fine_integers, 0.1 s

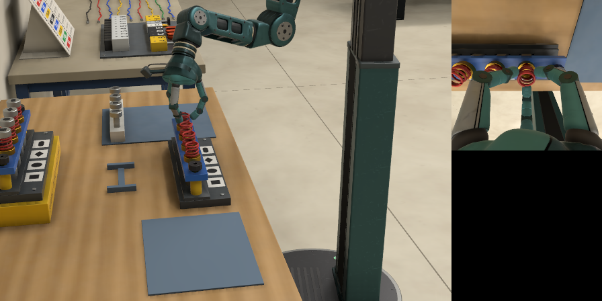R 405 257 963, 1 0 -100, -35 -94 0, 32, tips 0 -25 152, 21 12 152, -21 12 152. Base. Camera 270 2016 1627, 1 -92 -40, -100 -1 -1
40546,25675,96319,-30899,5663,-193,3211,0,-2468,15151,2064,1192,15156,-2126,1228,15158,0,0,0

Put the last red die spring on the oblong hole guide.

40769,25496,98511,-30809,5925,-73,3654,0,-2768,15151,2213,1262,15153,-2326,1328,15158,-12,0,-3
